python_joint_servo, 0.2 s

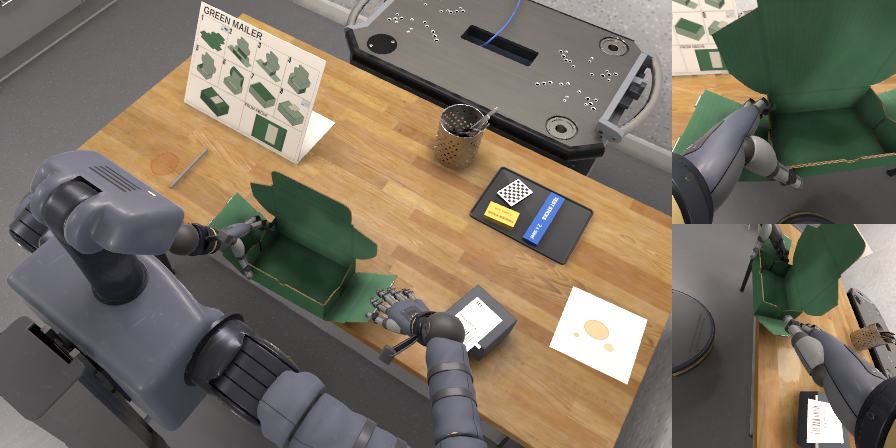R joints 10 84 -31 121 94 -48 -37, 377 -308 883, -3 -6 -100, 46 89 -7, 28, tips 55 104 74, 26 141 101, 4 153 102, -18 145 97, -40 123 85. L joints 13 49 -62 129 -3 -58 106, 385 90 805, 10 -55 -83, -96 -27 6, 96, tips 11 4 124, 22 -130 107, 2 -132 107, -12 -131 105, -31 -125 83. Torso joints 707. Base. Camera -102 -491 2063, 45 32 -83, 59 -81 0
right.servo_j([0.183, 1.463, -0.542, 2.111, 1.639, -0.833, -0.651])
right.gripper.move(0.028)
right.move_thumb(0.055, 0.104, 0.074)
right.move_index(0.026, 0.141, 0.101)
right.move_middle(0.004, 0.153, 0.102)
right.move_ring(-0.018, 0.145, 0.097)
right.move_little(-0.040, 0.123, 0.085)
left.servo_j([0.232, 0.854, -1.074, 2.246, -0.046, -1.019, 1.852])
left.gripper.move(0.096)
left.move_thumb(0.011, 0.004, 0.124)
left.move_index(0.022, -0.130, 0.107)
left.move_middle(0.002, -0.132, 0.107)
left.move_ring(-0.012, -0.131, 0.105)
left.move_little(-0.031, -0.125, 0.083)
torso.move(0.707)
base.move(0.000, 0.000, 0.000)

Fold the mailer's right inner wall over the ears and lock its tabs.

right.servo_j([0.015, 1.599, -0.629, 2.032, 1.952, -0.480, -0.969])
right.move_index(0.026, 0.143, 0.097)
right.move_ring(-0.018, 0.145, 0.098)
left.servo_j([0.235, 0.852, -1.075, 2.237, -0.037, -1.011, 1.851])
left.move_thumb(0.010, 0.000, 0.125)
left.move_index(0.018, -0.131, 0.106)
left.move_middle(0.006, -0.126, 0.110)
left.move_little(-0.031, -0.125, 0.084)
